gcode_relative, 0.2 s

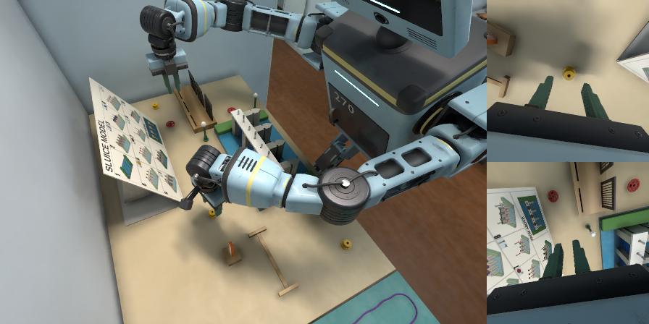R 579 -353 238, 1 0 -100, -100 1 -1, 18. L 605 13 65, 0 0 -100, 26 -97 1, 50. Base. Camera 690 380 757, -28 -54 -79, -90 44 1

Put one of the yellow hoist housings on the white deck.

T2 G91 G1 X0.5 Y-0.9 Z-13.6
